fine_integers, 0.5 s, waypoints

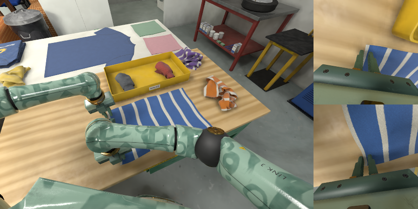R 260 182 863, 1 -2 -100, 54 -84 3, 14. L 444 309 863, 5 -6 -100, 56 -82 8, 14. Base. Head 10 52. Camera 126 14 1406, 61 11 -79, 17 -99 0
25953,18203,86330,29880,8835,112,1364,44437,30888,86334,29339,9070,443,1356,0,0,0,1734,9071

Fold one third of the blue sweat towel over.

26280,17757,86094,29883,8815,102,930,44819,30291,86105,29248,9044,481,1026,5,-2,-2,1730,9072
